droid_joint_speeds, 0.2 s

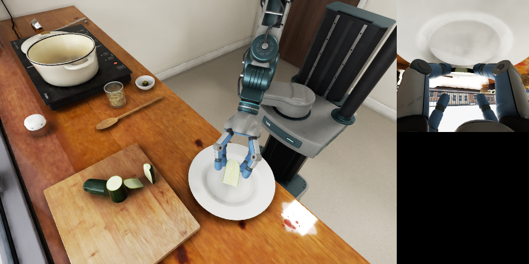R joints 52 -84 -11 148 -1 -1 -45, 489 76 83, 59 38 -72, 5 87 50, 75, tips 0 -41 157, 40 0 158, 0 53 158, -53 0 158. Torso joints 582. Camera 820 282 646, -44 -49 -75, -77 64 4

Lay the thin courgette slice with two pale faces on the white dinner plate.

[-0.02, 0.01, 0.15, 0.00, 0.02, -0.09, -0.01, 0.55, 0.000, 0.000, 0.000, 0.000, 0.000, 0.000, 0.000, 0.000, 0.000, 0.000, 0.000, 0.000, 0.000]
